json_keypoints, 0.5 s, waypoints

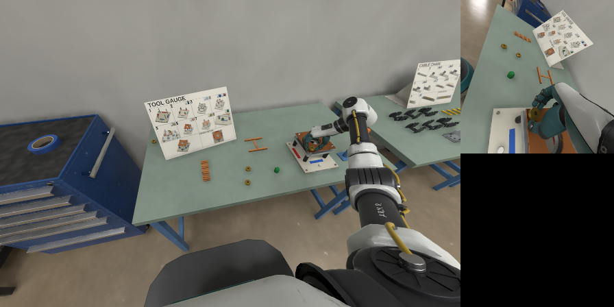R 491 -514 964, 0 0 -100, 53 85 0, 29, tips 15 25 124, 23 69 126, 6 69 125, -10 40 66, -22 39 59. Base. Head -12 48. Camera 74 -23 1502, 65 -14 -75, -21 -98 0
{"arm": {"points": [490.9, -514.2, 1083.7, 478.5, -534.7, 963.6, 504.2, -493.4, 963.8], "thumb": [14.8, 25.0, 124.5], "index": [23.3, 68.6, 125.9], "middle": [6.4, 68.7, 125.5], "ring": [-10.0, 40.4, 66.1], "little": [-21.7, 39.0, 59.2]}, "base": [0.0, 0.0, 0.000], "head": [-0.210, 0.838]}

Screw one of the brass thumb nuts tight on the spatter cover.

{"arm": {"points": [490.4, -513.8, 1084.1, 480.3, -531.2, 964.1, 501.0, -496.8, 964.1], "thumb": [14.9, 29.8, 124.5], "index": [23.3, 62.6, 125.9], "middle": [6.4, 64.2, 125.5], "ring": [-10.0, 39.7, 65.5], "little": [-21.4, 38.9, 58.6]}}
